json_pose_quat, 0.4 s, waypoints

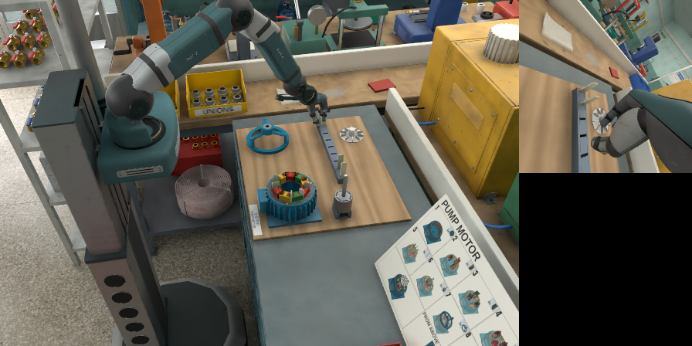R 635 293 126, 19 -16 -97, 71 70 2, 12, tips 15 28 124, 16 65 125, 6 44 74. Base. Camera 250 -994 1113, 9 73 -68, 99 -15 -4
{"arm": {"position": [0.635, 0.293, 0.126], "rotation": [0.120, 0.384, 0.915, -0.038], "gripper": 0.012, "thumb": [0.015, 0.028, 0.124], "index": [0.016, 0.065, 0.125], "middle": [0.006, 0.044, 0.074]}, "base": [0.000, 0.000, 0.000]}

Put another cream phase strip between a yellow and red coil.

{"arm": {"position": [0.666, 0.363, 0.116], "rotation": [0.142, 0.318, 0.936, -0.048], "gripper": 0.011, "thumb": [0.016, 0.028, 0.124], "middle": [0.006, 0.043, 0.074]}}
